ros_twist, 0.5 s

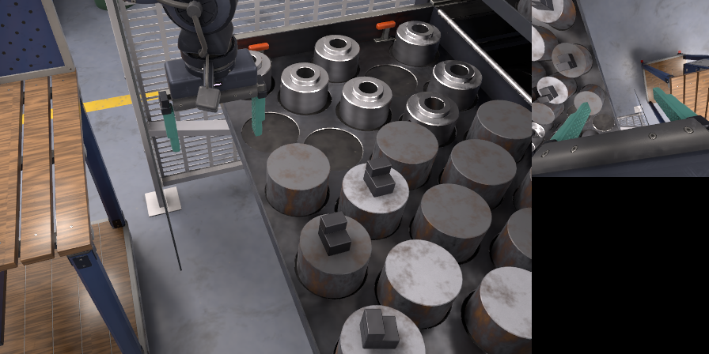R 426 539 308, 0 -1 -100, -1 -100 1, 110. Camera 940 455 801, -63 19 -75, 29 96 0

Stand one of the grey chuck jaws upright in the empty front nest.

twist: {linear: {x: -0.004, y: 0.216, z: -0.105}, angular: {x: 0.01, y: 0.00, z: -0.02}}
gripper: {position: 0.110}
